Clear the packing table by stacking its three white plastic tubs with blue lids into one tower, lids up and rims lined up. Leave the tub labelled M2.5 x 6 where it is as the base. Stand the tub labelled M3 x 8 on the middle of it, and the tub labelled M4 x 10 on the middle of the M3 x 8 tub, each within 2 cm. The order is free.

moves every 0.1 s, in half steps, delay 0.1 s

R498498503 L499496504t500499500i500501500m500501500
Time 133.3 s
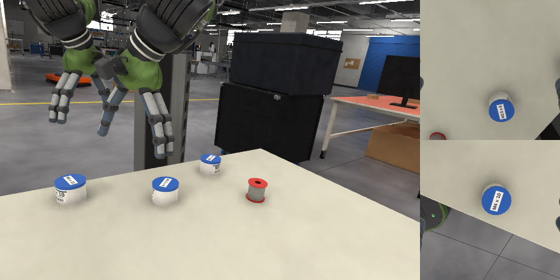C519 R435536395504599490464493407126t500425646i512574647m488574647e403470467 L472536359495599490413500548126t500575645i512426647m488426647e493461441

L504502519t500491500i500509500m500509500
L513508542497496501500t500493502i500503501m500503501
L526518574497494501500t500488504i500509503m500509503
L536524602494490501500t500497499i500504499m500504499
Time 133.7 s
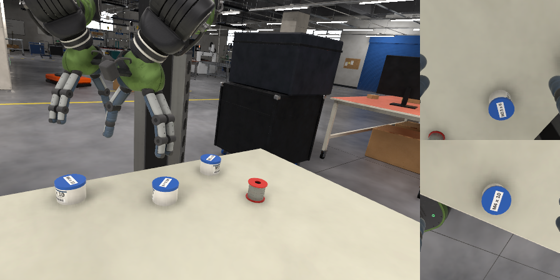C519 R435537395504599491464493407126t500425646i512574647m488574647e403470467 L474538364495599490412500547118t500566648i512432648m488432648e494469448

L545528622494488501500t500500498i500502499m500502499
L549532630494486501500t500502497i500500498m500500498
L550534633494484501500t500500499i500499500m500499500
L550536633494482501500t500488502i500510501m500510501
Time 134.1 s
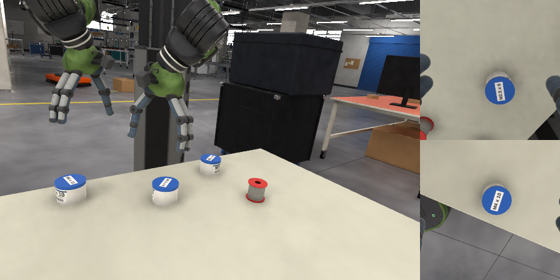C519 R435536395504599490464493407126t500425646i512574647m488574647e403469467 L482543383495599486409501540113t500565645i512435647m488435647e497486471

L548536632493482503500t500498500i500503500m500503500
L548534632493482503500t500492501i500506501m500506501
L548534632493482503500t500504499i500497499m500497499
L548534632493482503500
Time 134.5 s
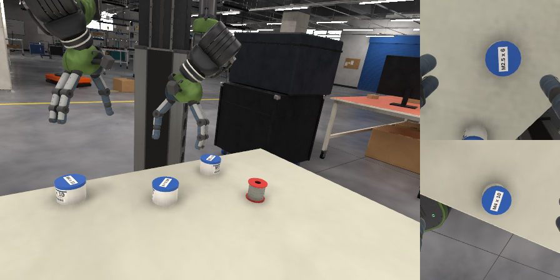C519 R435536395504599490464493407126t500425646i512574647m488574647e403469467 L490549404495598481405501531100t500558647i512441648m488441648e497495495

L548534632494482501500
L548534632494482501500
L548536632494482501500
L548536632493482500500
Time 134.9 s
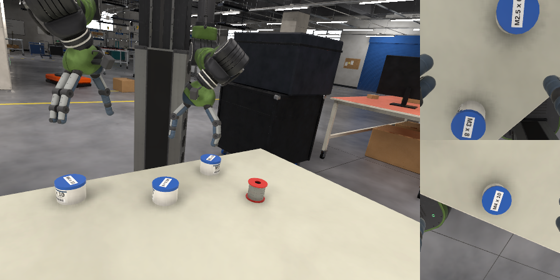C519 R435536395504599490464493407126t500425646i512574647m488574647e403469467 L499554426495597477402500521108t500563646i512438647m488438647e494497518

L547538629493484500500
L545540625494486501500
L538540606496488499500
L530536586497492501500
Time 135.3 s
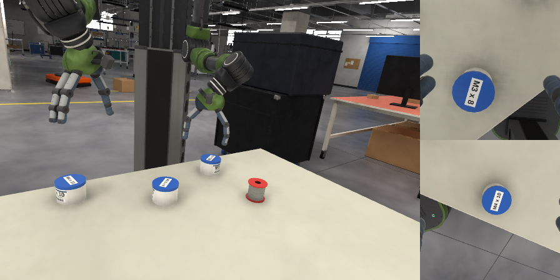C519 R435536395504599490464493407126t500425646i512574647m488574647e403469467 L507561446496596473401500512108t500563646i512438647m488438647e484495533

L519528555498494499500
L510516533
hold
hold
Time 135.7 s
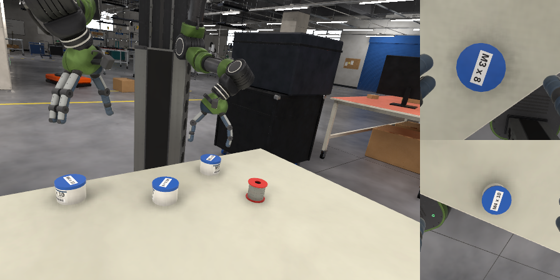C519 R435536395504599490464493407126t500425646i512574647m488574647e403469467 L509565453497596472400500510108t500563646i512438647m488438647e480494536

L499500502
hold
L499502502
L502518501
L507538500
L510560499
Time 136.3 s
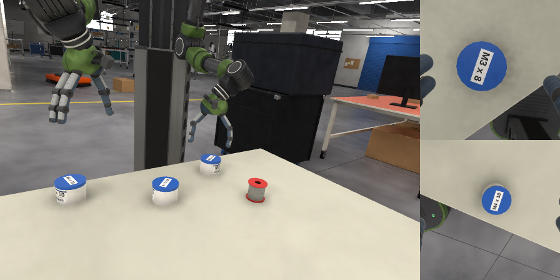C519 R435536395504599490464493407126t500425646i512574647m488574647e403469467 L509566452498596472400500510108t500563646i512438647m488438647e480494535

L513570499
L511570498
L510564499
L507550500
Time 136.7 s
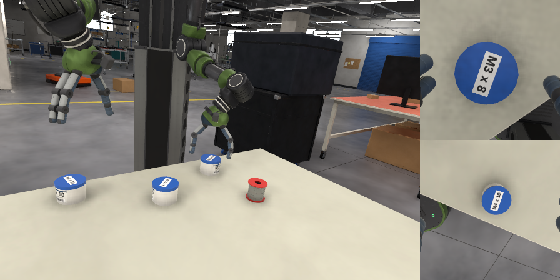C519 R435536395504599490464493407126t500425646i512574647m488574647e403469467 L511578452497596472400500510108t500563646i512438647m488438647e482495531

L506536502
hold
L502508501
hold
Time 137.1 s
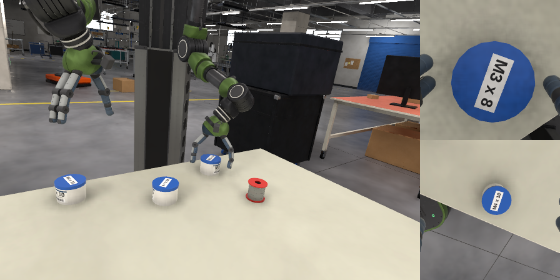C519 R435536395504599490464493407126t500425646i512574647m488574647e403469467 L512583452497596472400500510108t500563646i512438647m488438647e484496529

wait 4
L498498503
L498496503
hold
hold
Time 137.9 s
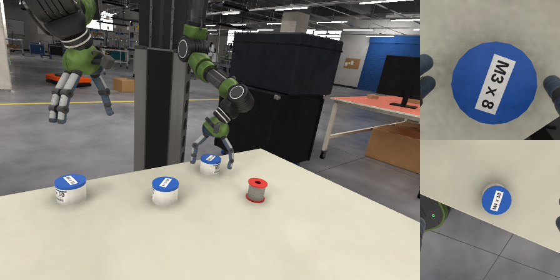C519 R435536395504599490464493407126t500425646i512574647m488574647e403469467 L512584452497596472400500510108t500563646i512438647m488438647e484496529

hold
Lt500496500i500505500m500505500
Lt500489500i500512500m500512500
Lt500489500i500512500m500512500
Lt500489500i500512500m500512500
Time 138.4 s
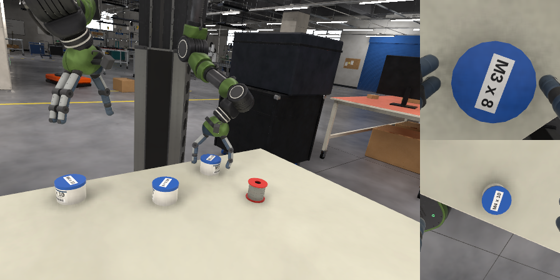C519 R435536395504599490464493407126t500425646i512574647m488574647e403469467 L512583452497596472400500510089t500554646i512448647m488448647e484496529

Lt500489500i500512500m500512500
Lt500489500i500512500m500512500
Lt500489500i500512500m500512500
Li500512500m500512500
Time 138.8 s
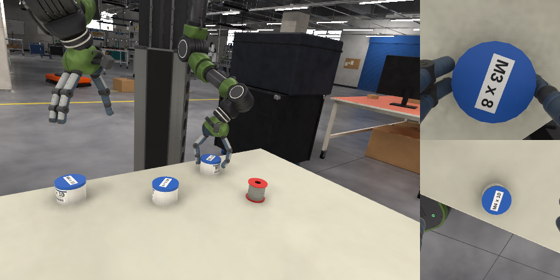C519 R435536395504599490464493407126t500425646i512574647m488574647e403469467 L512583452497596472400500510063t500542646i512461647m488461647e484496529

Lt500498500i500501500m500501500
Lt500489498i500507499m500506499
Lt500478495i500514497m500513497
Lt500476495i500517497m500516497
L497494501t500474494i500521496m500521496
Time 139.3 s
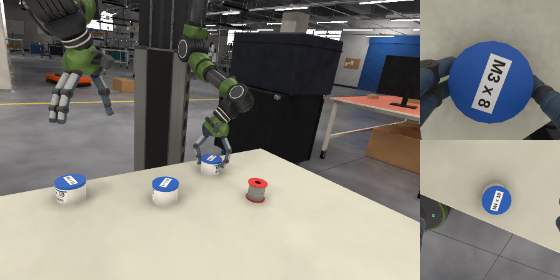C519 R435536395504599490464493407126t500425646i512574647m488574647e403469467 L512583452498596472400500510060t500539645i512462647m488463647e484496529

L496472499t500475494
L492448490
L477430466500496500500
L461428439500492500500
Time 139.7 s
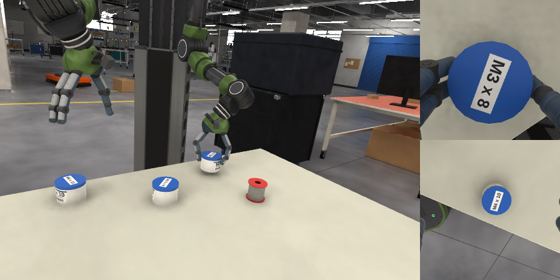C519 R435536395504599490464493407126t500425646i512574647m488574647e403469467 L511577450498596472400500509059t500539645i512462647m488463647e483495531

L444440414500488500500
L436454396500486500500
L432466389499484502500
L428472387499482502500
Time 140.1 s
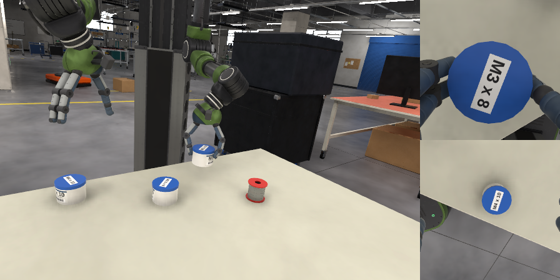C519 R435536395504599490464493407126t500425646i512574647m488574647e403469467 L502569434500596473400501502059t500539645i512462647m488463647e489496528

L428474387499480502500
L428476387499482502500
L432480389499484502500
L435486395497486501500
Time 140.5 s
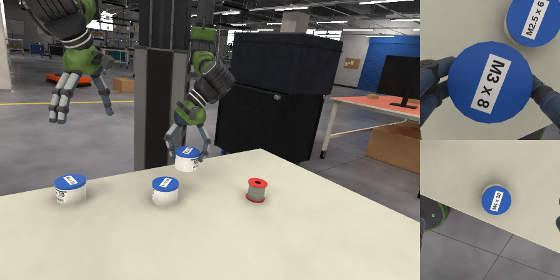C519 R435536395504599490464492407126t500425646i512574647m488574647e403469467 L491566415503596474400501492059t500539645i512462647m488463647e494497516

L446496415497490501500
L458504437
L476506463499496502500
hold
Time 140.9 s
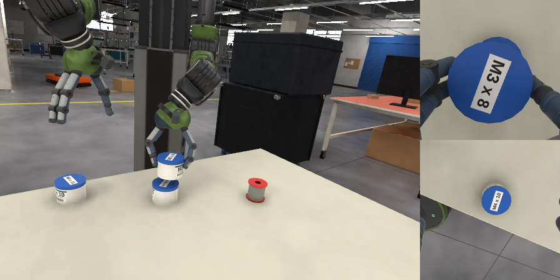C519 R435536395504599490464493407126t500425646i512574647m488574647e403469467 L483567403504596474401500487059t500539645i512462647m488463647e495497506

hold
hold
hold
hold
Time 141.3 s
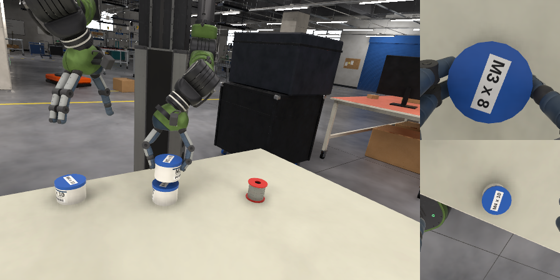C519 R435536395504599490464493407126t500425646i512574647m488574647e403469467 L483567402504596473401500486059t500539645i512462647m488463647e495497505

L493506500498502499500
L489516498
L490520501
L494518501
L497512501
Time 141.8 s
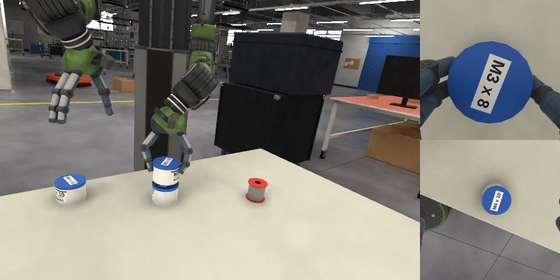C519 R435536395504599490464493407126t500425646i512574647m488574647e403469467 L482570402504596473401500487059t500539645i512462647m488463647e495497504

L499508502
hold
hold
hold
